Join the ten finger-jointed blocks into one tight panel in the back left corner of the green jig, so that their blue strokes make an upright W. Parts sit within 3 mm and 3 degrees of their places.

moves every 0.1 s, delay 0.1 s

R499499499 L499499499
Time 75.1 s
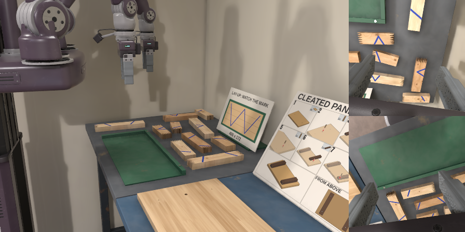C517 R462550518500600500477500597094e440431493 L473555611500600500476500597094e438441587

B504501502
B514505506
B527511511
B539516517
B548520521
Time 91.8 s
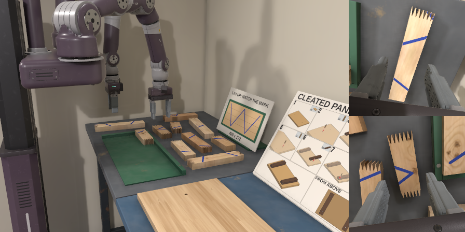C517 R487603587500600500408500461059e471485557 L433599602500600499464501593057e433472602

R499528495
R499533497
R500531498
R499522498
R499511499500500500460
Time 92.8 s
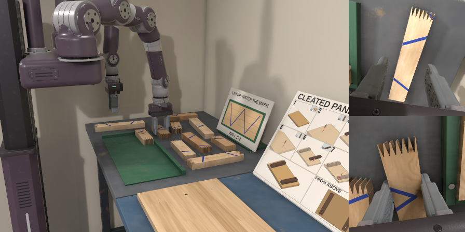C517 R487619586500600499408500461042e472500558 L433599602500600499464501593057e433472602

R499488498
R499474499
R499464496500502500500
R497468485500511500500
R495479470500521500500
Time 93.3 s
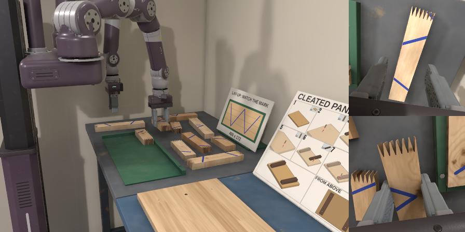C517 R486607583500600500406500467042e472487557 L433599602500600499464501593057e432472602

R493490453500533500500
R491496439500544501500
R489499432500549501500
R488499432499549500500
R488499434499550501500
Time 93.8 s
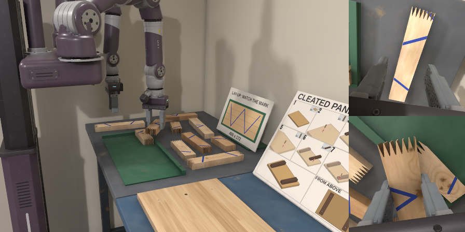C517 R482605553501600500410500543042e478478546 L433599602500600499464501593057e433472602

R488499437500551501500
R492499453500551500500
R496500472499550500500
R497500487499550501500
R498499496500550500500 L499499500
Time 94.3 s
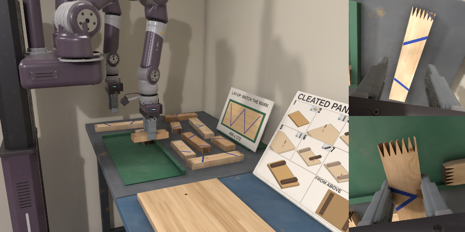C517 R479605532499600500482500598042e485479536 L433599602500600500464500593057e433472602

R499499499500549500500
R499499499500550500500
R500499499500549500500
R500499500500549500500
R499499500500546500500
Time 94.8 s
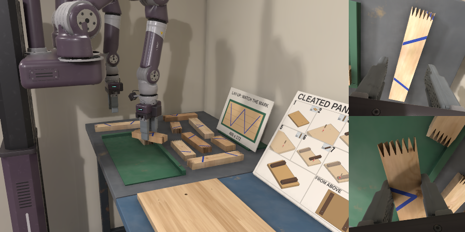C517 R479605531500600500568500574042e485479536 L433599602500600500464500593057e432472602

R499499500500541500500
R499499499500528500500
R500499499500515500500
R499500499500506499500
Re508501508
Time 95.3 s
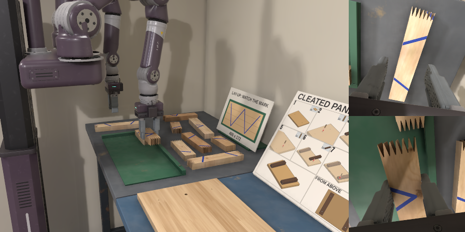C517 R479605532500600500593500536042e485479536 L433599602500600500464500593057e432472602

R499499499
Re509500505
Re507501505 Le499500500
hold
hold
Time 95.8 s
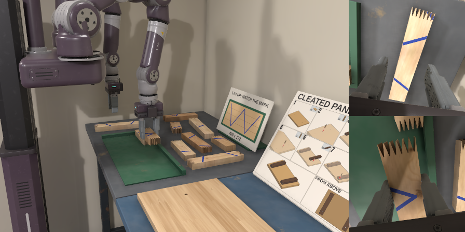C517 R479605531500600500593500536042e487479538 L433599602500600499464501593057e432472602

R500502500
R501505501500501500500
R502514501
R502522501
R500525500
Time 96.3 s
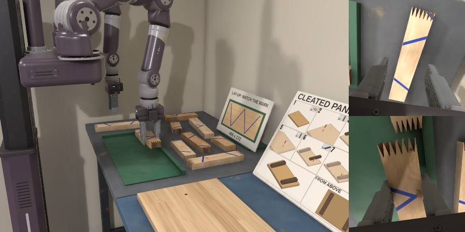C517 R480611532500600500593500536042e488485539 L433599602500600500464500593057e432472602

R499524500
R499516499501500500500
R499508499501500500515
R500502500500500500505
R500502500500500500500
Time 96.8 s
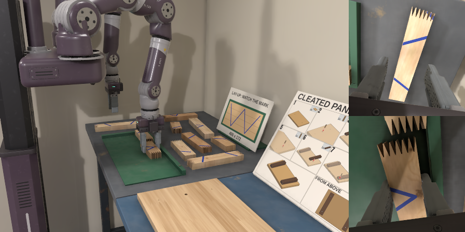C517 R479619532500600500593500536055e489493540 L433599602500600500464500593057e432472602

R501501500
R499498499
R499493499
R499489499
R499487499
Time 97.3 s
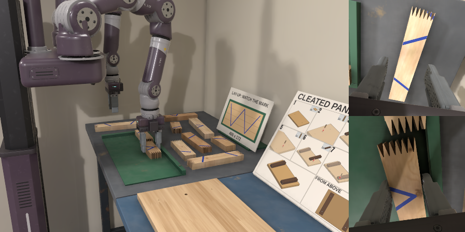C517 R480617532500600500593500536047e489491539 L433599602500600500464500593057e432472602

R499489499
R500494500
R500498499
hold
R499499499500500500462
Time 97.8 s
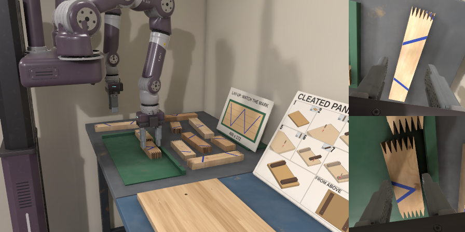C517 R480614532500600500593500536047e489488539 L433599602500600499464500593057e432472602

hold
hold
hold
hold
R498501499
R497503499
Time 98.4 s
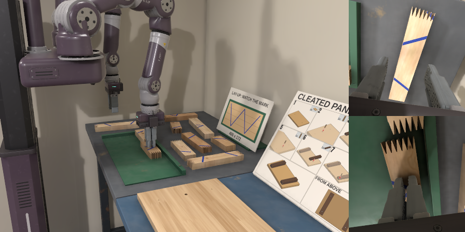C517 R480614532500600500593500536008e488488539 L433599602500600500464500593057e432472602

R498504499
R498505499
R500506499
R502506500
R506506502
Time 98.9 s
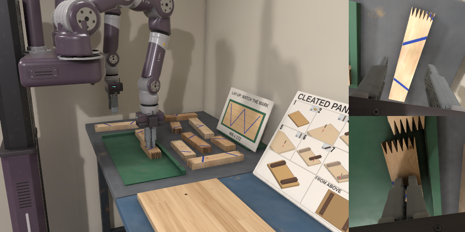C517 R479614532500600500593500536008e488488539 L433599602500600500464501593057e432472602

R510506503
R510506504
R507506504
R506506507
R500506506
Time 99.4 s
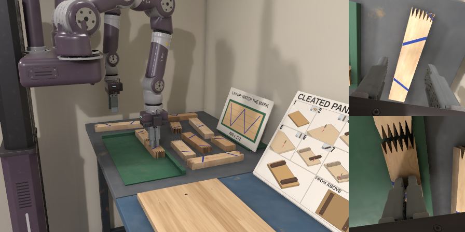C517 R483614534500600500594500535008e489488539 L433599602500600500464500593057e432472602

R498506509
R498506510
R498506509
R498506509
R498506508
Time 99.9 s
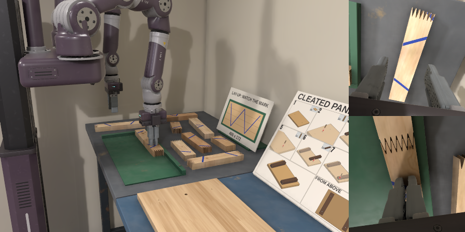C517 R481614538500600500594500535007e486488542 L433599602500600500464500593057e432472602

R498506508
R499505507
R500505508
hold
hold
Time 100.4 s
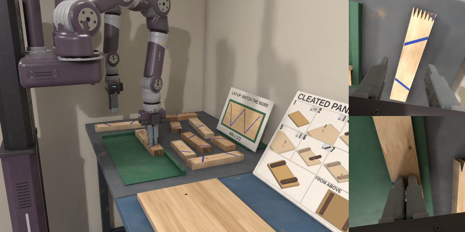C517 R481614539500600499594500535008e485488543 L433599602500600500464500593057e432472602

hold
hold
R500498503
R500490500
R505478496
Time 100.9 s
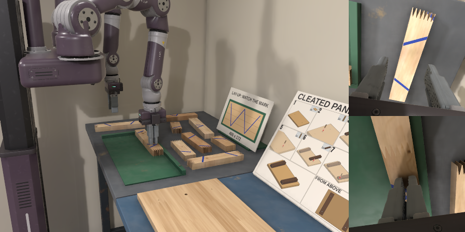C517 R481612540500600500593500535008e485486543 L433599602500600499463501593057e432472602

R516471495500500500527
R532476492
R546485490500501500532
R545493491
R537498494
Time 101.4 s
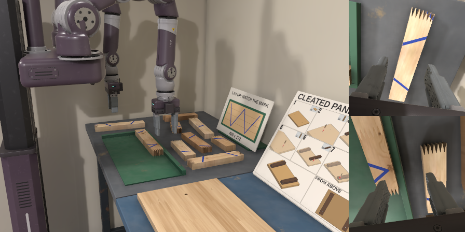C517 R498603536500600500594500535058e493476532 L433599602500600500464500593057e432472602

R531499495
R523499496500501500500
R515499497
R507499497
hold
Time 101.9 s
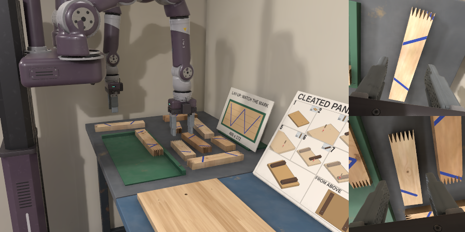C517 R509602535500600500594500534058e497477527 L433599602500600500464500593057e432472602

hold
hold
hold
hold
R499500499
hold
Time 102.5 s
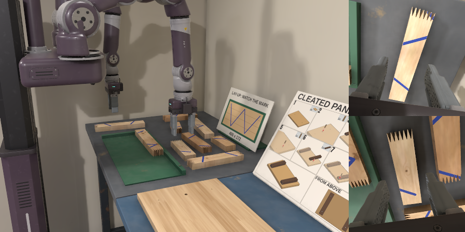C517 R509603535500600500594500534058e497477527 L433599602500600500464500593057e432472602

R499500500
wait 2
R500503498
R500507498500501500500
R501517498
R501528498
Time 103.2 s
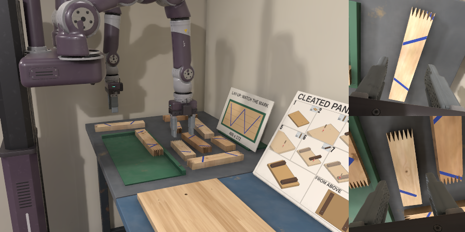C517 R510605535500600500594500533058e498481527 L433599602500600500464500593057e432472602

R500533498
R499531499
R499521499
R499510499501500499460
R499504499501500499460
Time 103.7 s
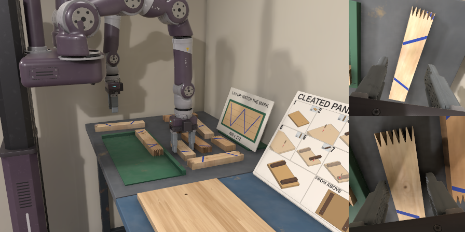C517 R510620534499600500594501533058e500494527 L433599602500600500464500593057e432472602

R499501499500500499460
R500500500500500500490
R500499500500500500490
R500494500500500500490
R499487499
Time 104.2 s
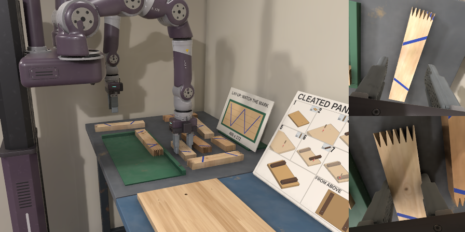C517 R510620534500600500594500533042e500494527 L433599602500600500464500593057e432472602

R499474499
R498464497
R492469487
R485480473
R475490458500499500500
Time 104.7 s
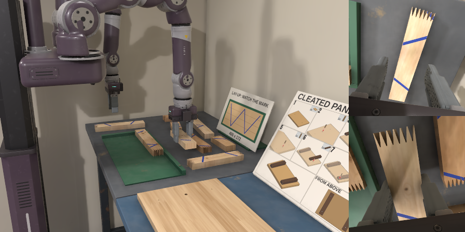C517 R508607530500600500594500533042e499480523 L433599602500600499464501593057e432472602

R469496448500498500500
R468499446
R471499451500499501500
R479500465499499501500
R489500482499499500500
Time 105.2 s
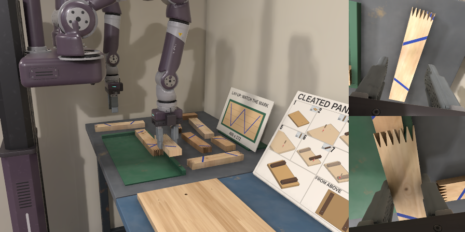C517 R493605505500600501594500535042e503479505 L433599602500600500464500593057e432472602

R495499493
hold
hold
Re505502503
hold
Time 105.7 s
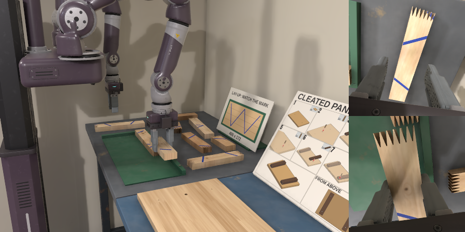C517 R492605502500600500593500536042e503479503 L433599602500600500464500593057e432472602

hold
R498502499
R498506499
R498514499
R499521500
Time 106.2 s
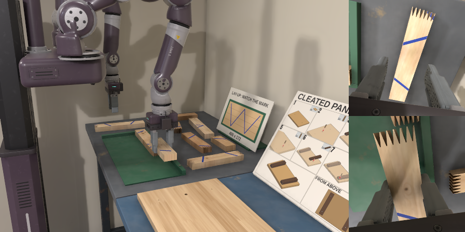C517 R492607502500600500593500536042e504483503 L433599602500600500464500593057e432472602

R499524500
R499523500
R499516500
R499508500500500499515
R499502499500500500505
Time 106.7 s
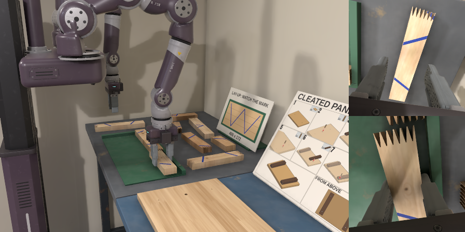C517 R492619502500600500593500536042e506494504 L433599602500600500464500593057e432472602

hold
hold
R499498500
R499493500
R499489500
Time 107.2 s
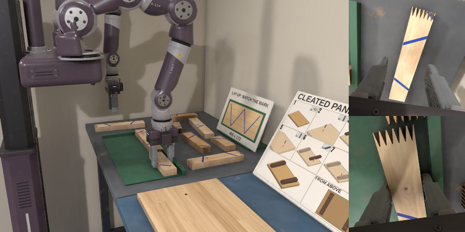C517 R492619502500600500593500536047e506493504 L433599602500600500464500593057e432472602

R499487500
R499488500
R499492500
hold
hold
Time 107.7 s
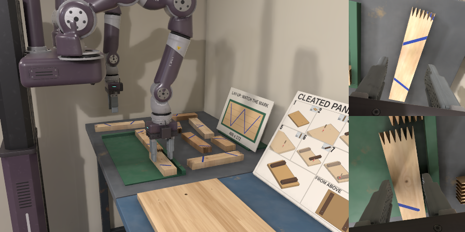C517 R491613502500600500593500536047e505488504 L433599602500600500464500593057e432472602

R499499499500500500462
hold
hold
hold
R499500500
R498502500
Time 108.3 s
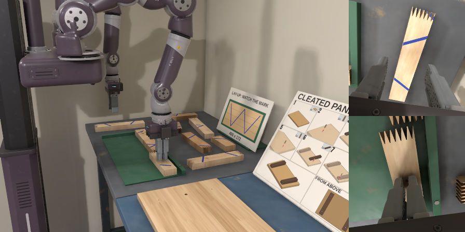C517 R491613502500600500593500536008e505488504 L433599602500600500464500593057e432472602

R498505499
R500504500
R503503501
R506503502
R509503504
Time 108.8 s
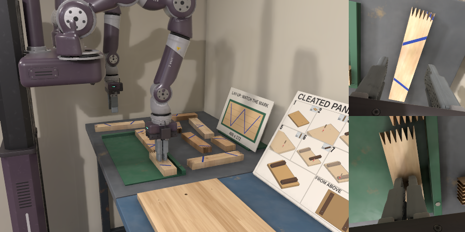C517 R492614502500600500593500536008e505489504 L433599602500600500464500593057e432472602

R508503504500500500500
R508503505
R504503506
R500503506
R499503508
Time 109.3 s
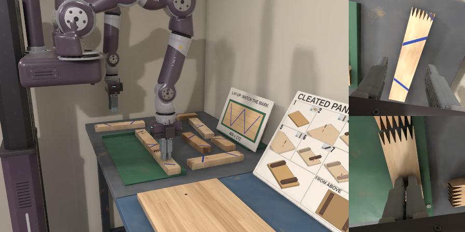C517 R494614504500600500593500536008e505488507 L433599602500600500464500593057e432472602

R498503509
R498503510
R498503510
R498503509
R498503508
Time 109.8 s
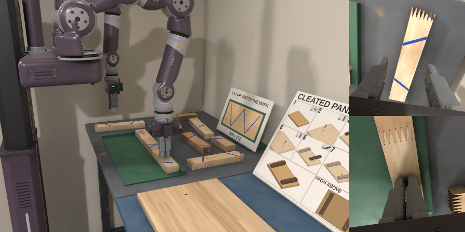C517 R493614509500600500593500536008e503488512 L433599602500600500464500593057e432472602

R498502506
R499502506
hold
hold
hold
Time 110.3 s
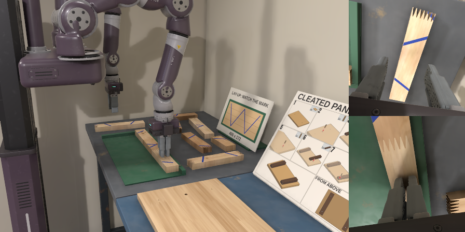C517 R493614510500600500593500536008e503488514 L433599602500600500464500593057e432472602

hold
R499497500
R499490501
R503479504
R507472510500500500523
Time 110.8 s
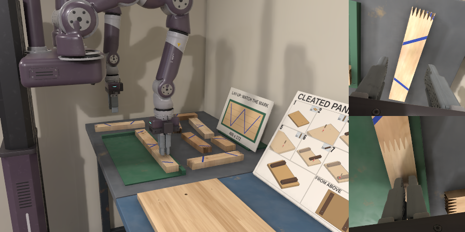C517 R494610512500600500593500536008e502484514 L433599602500600500464500593057e432472602

R517475524
R526484536500499500540
R532492545500499500525
R535498549500499500504
R537500551500499500500
